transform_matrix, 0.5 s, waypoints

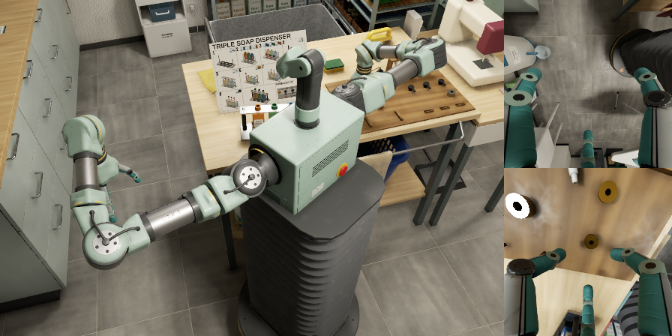R 244 -605 69, 0 1 -100, -70 71 1, 76, tips 0 -46 147, 40 23 147, -40 23 146. L 319 465 316, 0 0 -100, 0 -100 0, 142, tips 0 82 147, 71 -41 147, -71 -41 147. Base. Camera -521 663 1231, 51 -44 -74, -68 -73 -4
right matrix: -0.712 -0.703 -0.004 0.244 -0.703 0.712 0.006 -0.605 -0.001 0.007 -1.000 0.069; gripper: 0.076; thumb: 0.000 -0.046 0.147; index: 0.040 0.023 0.147; middle: -0.040 0.023 0.146
left matrix: 1.000 0.001 -0.002 0.319 0.001 -1.000 0.001 0.465 -0.002 -0.001 -1.000 0.316; gripper: 0.142; thumb: 0.000 0.082 0.147; index: 0.071 -0.041 0.147; middle: -0.071 -0.041 0.147
base: 0.000 0.000 0.000

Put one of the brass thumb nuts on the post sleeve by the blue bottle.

right matrix: -0.720 -0.694 -0.006 0.230 -0.694 0.720 0.002 -0.630 0.003 0.006 -1.000 0.056; middle: -0.040 0.024 0.147
